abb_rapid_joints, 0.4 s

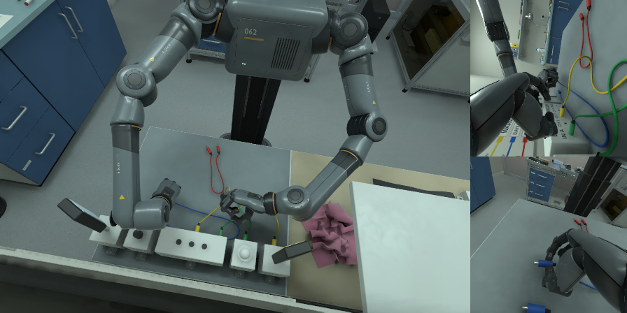R joints 66 44 -85 44 -80 104 36, 526 -305 27, -5 -32 -94, -95 31 -6, 1, tips 17 33 107, 25 56 108, 6 44 65, -13 41 58. L joints 46 34 -59 71 -52 44 50, 585 -72 96, 47 -53 -70, 53 81 -26, 11, tips 17 -27 107, 26 -66 109, 6 -44 75, -13 -40 66. Torso joints 681. Base. Camera 782 -77 793, -51 1 -86, -10 99 7
T_ROB_R: MoveAbsJ [66.0,44.3,-85.3,44.2,-80.0,103.7,35.7], vmax, fine, tool0;
T_ROB_R: g_MoveTo 0.6;
T_ROB_R: Set_thumb [16.5,33.1,106.8];
T_ROB_R: Set_index [24.8,56.0,108.5];
T_ROB_R: Set_middle [5.6,44.2,65.2];
T_ROB_R: Set_ring [-13.4,41.2,57.9];
T_ROB_L: MoveAbsJ [46.4,34.3,-58.8,71.1,-51.9,43.9,49.6], vmax, fine, tool0;
T_ROB_L: g_MoveTo 11.2;
T_ROB_L: Set_thumb [17.3,-27.1,107.5];
T_ROB_L: Set_index [25.7,-65.9,108.8];
T_ROB_L: Set_middle [5.6,-43.7,74.7];
T_ROB_L: Set_ring [-13.1,-40.4,66.4];
Set_torso [680.9];
Set_base [0.0,0.0,0.0];

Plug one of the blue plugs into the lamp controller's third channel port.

T_ROB_R: MoveAbsJ [65.1,42.1,-85.9,41.1,-80.5,102.8,34.8], vmax, fine, tool0;
T_ROB_R: Set_thumb [18.8,39.5,104.2];
T_ROB_R: Set_index [24.8,49.7,105.4];
T_ROB_R: Set_middle [5.6,45.2,63.9];
T_ROB_R: Set_ring [-13.3,41.7,56.4];
T_ROB_L: MoveAbsJ [46.4,34.2,-58.8,71.0,-51.8,44.0,49.6], vmax, fine, tool0;
T_ROB_L: g_MoveTo 11.6;
T_ROB_L: Set_thumb [17.3,-27.0,107.5];
T_ROB_L: Set_index [25.9,-65.9,108.8];
T_ROB_L: Set_middle [5.6,-43.7,74.8];
T_ROB_L: Set_ring [-13.4,-41.2,65.7];
